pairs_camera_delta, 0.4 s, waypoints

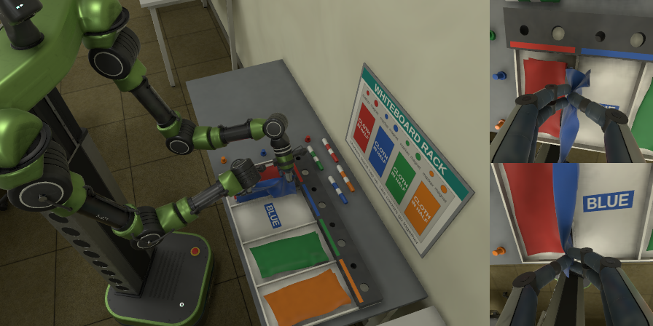R -5 94 1342, 6 53 85, 30 80 -52, 0, tips 0 -8 142, 12 2 144, -12 4 144. L 153 47 1366, 12 51 85, 30 80 -52, 0, tips 0 4 140, 12 -9 145, -12 -11 145. Base. Camera 1227, -6 -62 -78

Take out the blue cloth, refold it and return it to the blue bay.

R: position x=+25 y=+95 z=+5 rotation rx=+10.6 ry=-3.0 rz=+1.6 thumb thumb_x=+0 thumb_y=+18 thumb_z=-11 index index_x=+0 index_y=-17 index_z=-9 middle middle_x=+0 middle_y=-14 middle_z=-7 | L: position x=+24 y=+93 z=+8 rotation rx=+10.9 ry=-2.9 rz=+1.3 thumb thumb_x=+0 thumb_y=-15 thumb_z=-8 index index_x=+0 index_y=+17 index_z=-8 middle middle_x=+0 middle_y=+16 middle_z=-8 | base forward=+0 left=+0 turn_left=+0.0
